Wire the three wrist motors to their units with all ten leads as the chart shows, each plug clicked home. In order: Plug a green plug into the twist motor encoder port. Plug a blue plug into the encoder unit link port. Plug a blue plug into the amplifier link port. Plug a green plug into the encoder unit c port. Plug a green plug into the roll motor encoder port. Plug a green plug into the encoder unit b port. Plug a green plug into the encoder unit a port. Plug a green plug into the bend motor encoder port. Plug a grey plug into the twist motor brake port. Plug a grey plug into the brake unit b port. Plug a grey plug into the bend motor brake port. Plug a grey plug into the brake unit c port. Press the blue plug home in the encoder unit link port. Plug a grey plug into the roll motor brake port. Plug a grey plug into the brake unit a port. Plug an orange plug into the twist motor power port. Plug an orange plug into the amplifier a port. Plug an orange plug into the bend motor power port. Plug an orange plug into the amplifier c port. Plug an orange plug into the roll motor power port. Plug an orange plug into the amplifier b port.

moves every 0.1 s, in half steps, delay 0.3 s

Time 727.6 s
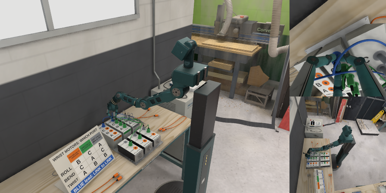C529 R420781664494600494599505484008t500486651i508505651m488507652e495722628

hold
R499502498
R499500498
Rt500516492i481489487m521488486
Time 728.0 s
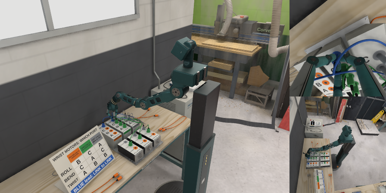C529 R420781664495600493599504484008t500486651i508505651m488507652e495722628

R499500498t500512494i485491490m517490489
Rt500514493i483490489m520488488
Rt500517491i480489486m522487485
Rt500519490i478487484m524486483
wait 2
R499498498
R500496500
hold
R500494500
hold
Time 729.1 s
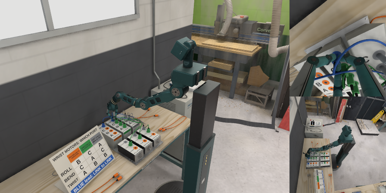C529 R420780664495600493599504484008t500486651i508505651m488507652e495722628

R501494502
hold
hold
hold
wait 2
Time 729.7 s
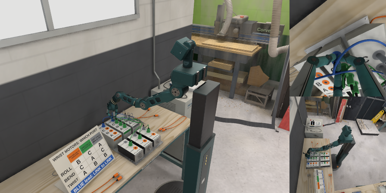C529 R420780664495600493599504484008t500486651i508505651m488507652e495722628

R502498499
R502500499t500514493i484491489m519489488
R502502499t500505498i494497497m507496497
Rt500499500i501500500m499500500
Rt500499500
Rt500499499i501501499m499501499
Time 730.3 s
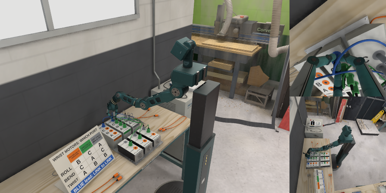C529 R420780664495600493599504484009t500486652i508505651m487507652e495722628

Rt500498499i502501499m499501499
Rt500495500i506503500m496502500
Rt500494500i508504501m496502500
Rt500497501
Ri504502501
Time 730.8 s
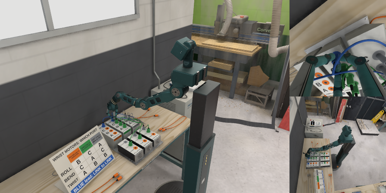C529 R420781664495600493599504484014t500483652i510506651m485509652e495722628

Ri502501501m499500501
hold
R500498500
R500494500
